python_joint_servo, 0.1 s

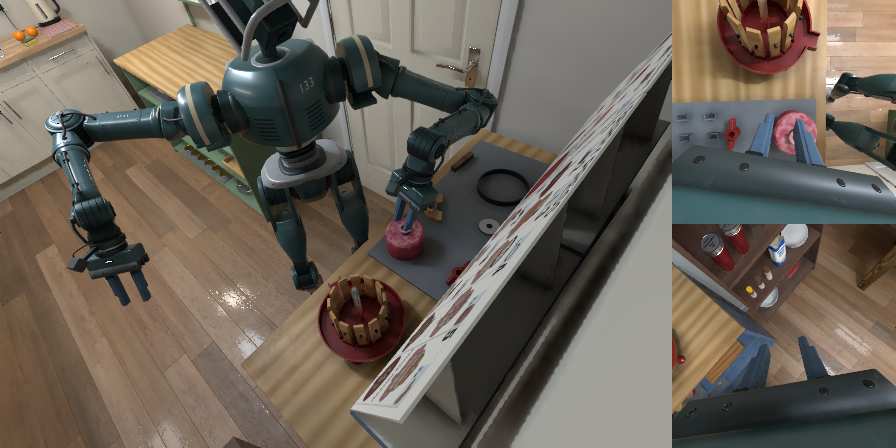R joints 42 105 -48 120 81 -53 33, 407 -469 1059, 49 -6 -87, -13 -99 0, 40. L joints 56 54 -51 118 83 -92 -17, 414 184 1030, 9 -29 -95, -96 -27 -1, 28. Torso joints 459. Base. Camera 924 -14 1701, -64 5 -76, 26 95 -16
right.servo_j([0.724, 1.824, -0.840, 2.088, 1.415, -0.933, 0.569])
right.gripper.move(0.040)
left.servo_j([0.986, 0.941, -0.882, 2.068, 1.451, -1.599, -0.303])
left.gripper.move(0.028)
torso.move(0.459)
base.move(0.000, 0.000, 0.000)

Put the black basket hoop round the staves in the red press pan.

right.servo_j([0.724, 1.824, -0.839, 2.088, 1.414, -0.934, 0.570])
left.servo_j([0.917, 1.114, -0.837, 2.152, 1.470, -1.568, -0.222])
